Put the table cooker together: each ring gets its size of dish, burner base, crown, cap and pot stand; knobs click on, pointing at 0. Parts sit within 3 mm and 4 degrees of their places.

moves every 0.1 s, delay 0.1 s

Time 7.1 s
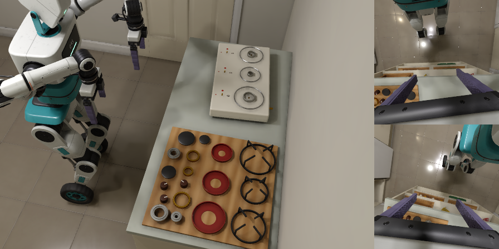C553 R408792491500600500510500600128e344726452 L443792567500600500509500600128e420742636

hold
B500500495
B500500483
B500500467
R499500499 L499500498 B500500453
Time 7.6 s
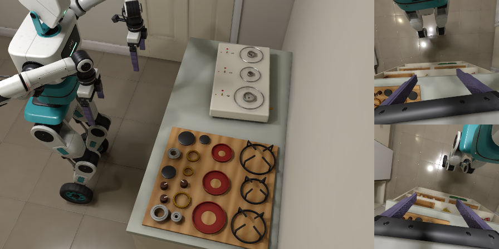C553 R406792489500600500513500599128e341726452 L443792563500600500513500599128e422742634

B500500442
R499500499 B500500435
B500500432
B500500435
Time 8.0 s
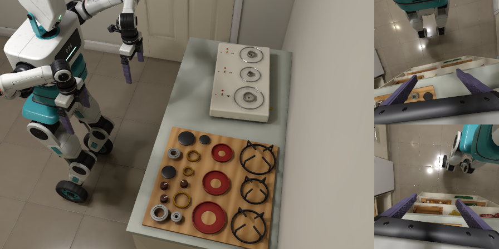C553 R391792478500600500528500596128e321726452 L440792545500600500528500596128e431742618

B500500441
B500500451
B500500464
B500500480
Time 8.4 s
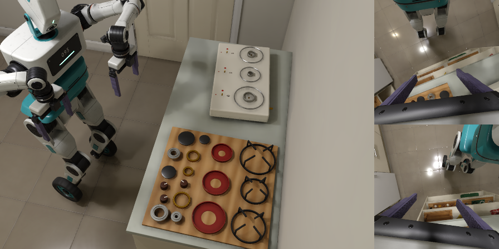C553 R373792469500600500545500589128e299726457 L433792526500600500545500589128e438742599

R501500501 L501500501 B502500492
R502500501 B509500492
B520500482
R501501498 B532499470
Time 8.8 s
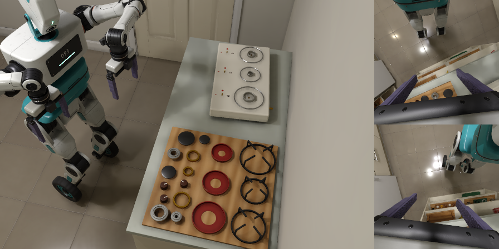C553 R370792467500600500549500587128e295726458 L432792522500600500549500587128e440742594

B542498460
B551498452
L500501499 B557498446
B561497441
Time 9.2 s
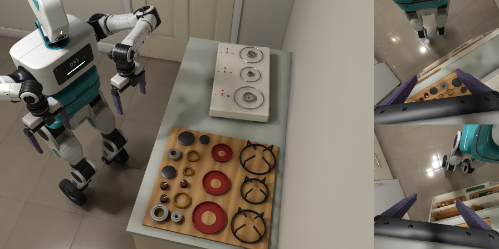C553 R372792454500600500559500581128e297726453 L441792501500600500559500581128e457742572

B563496439
R499500499 B564496438
R499500500 B563496440
B559497443
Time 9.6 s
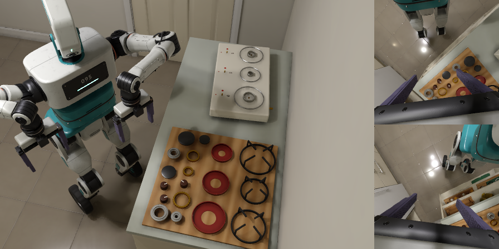C553 R373792430500600500575500566128e299726446 L450792461500600500575500566128e478742533

B554497449
B546498455
B537499464
B527499473
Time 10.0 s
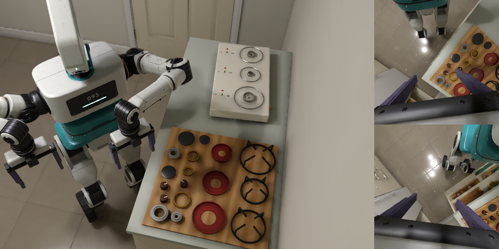C553 R370792413500600500584500554128e299726440 L451793432500600500584500554128e490742497

B517499484
R500499501 L500499501
hold
hold
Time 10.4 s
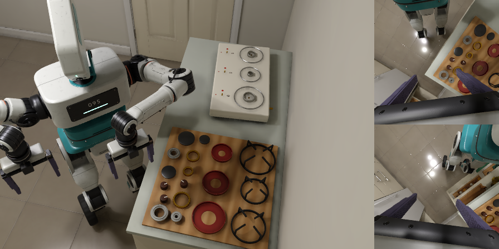C553 R368792408500600500586500551128e299726438 L450793424500600500586500551128e493742484

R500500500
hold
hold
hold
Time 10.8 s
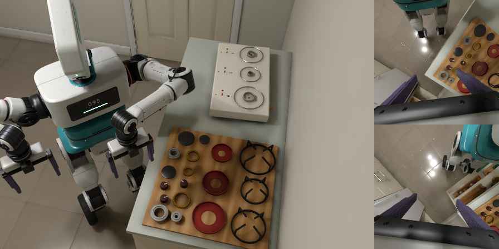C553 R369792409500600500586500551128e299726438 L450792425500600500586500551128e493742484

L508505500500500500460
L517510499500499500460
L525516498500496500460
L532519498500493500500
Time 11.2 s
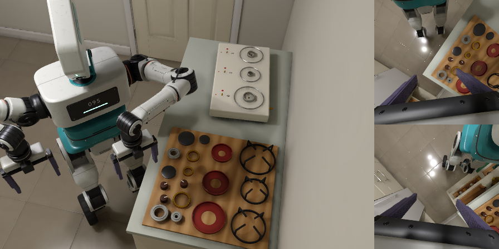C553 R369792409500600500586500551128e299726438 L455795424500600500585500552128e495744485

L538523498500490500500
L542525497500489500460
L543526497500488500460
L543526497500487499460
